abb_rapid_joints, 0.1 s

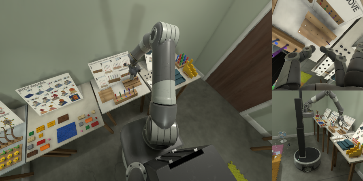R joints 24 52 22 97 -43 37 56, 652 -78 933, 10 -2 -100, 67 -74 8, 13, tips 0 -19 176, 30 124 157, 0 17 178, -30 124 157. Torso joints 903. Base. Head -20 58. Camera 5 133 1758, 50 -18 -85, -34 -94 0
MoveAbsJ [24.1,51.6,22.1,97.1,-42.9,37.2,55.8], vmax, fine, tool0;
g_MoveTo 13.5;
Set_thumb [0.0,-19.3,175.8];
Set_index [30.3,124.5,157.2];
Set_middle [0.0,17.4,178.1];
Set_ring [-30.3,124.4,157.0];
Set_torso [903.4];
Set_base [0.0,0.0,0.0];
Set_head [-19.9,58.0];

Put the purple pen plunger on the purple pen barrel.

MoveAbsJ [26.1,55.1,22.8,93.4,-44.3,37.3,54.2], vmax, fine, tool0;
g_MoveTo 13.8;
Set_thumb [0.0,-19.5,175.8];
Set_index [30.3,123.7,157.6];
Set_middle [0.0,17.8,178.6];
Set_ring [-30.3,123.8,157.6];
